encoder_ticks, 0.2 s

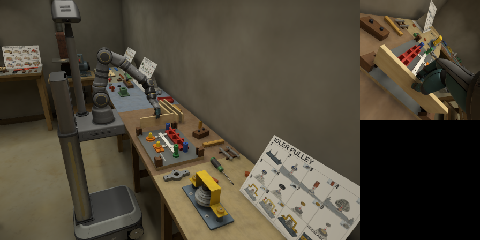R joints 5 4 -5 129 -52 50 115, 376 -163 128, 2 -2 -100, 2 -100 3, 7, tips 13 28 104, 17 48 106, 3 48 105. Torso joints 583. Base. Camera -86 -1513 765, 38 82 -42, 91 -41 2
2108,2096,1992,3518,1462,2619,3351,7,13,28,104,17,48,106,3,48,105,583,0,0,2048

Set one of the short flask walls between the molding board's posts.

2107,2103,1992,3523,1455,2611,3363,0,14,42,100,17,39,102,4,45,103,583,0,0,2048
